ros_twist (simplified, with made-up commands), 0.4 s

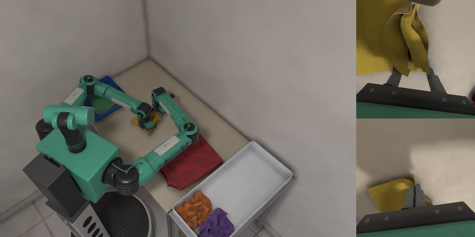R 647 -19 40, 0 0 -100, -31 -95 0, 3. L 512 -1 15, 0 1 -100, -30 -95 -1, 56. Base. Camera -299 -758 1543, 52 33 -79, 54 -84 0

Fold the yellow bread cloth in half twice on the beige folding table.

right_twist: {linear: {x: 0.002, y: -0.008, z: -0.041}, angular: {x: 0.00, y: 0.00, z: 0.00}}
right_gripper: {position: 0.000}
left_twist: {linear: {x: 0.000, y: 0.000, z: 0.000}, angular: {x: 0.00, y: 0.00, z: 0.00}}
left_gripper: {position: 0.056}
cmd_vel: {linear: {x: 0.000, y: 0.000}, angular: {z: 0.000}}
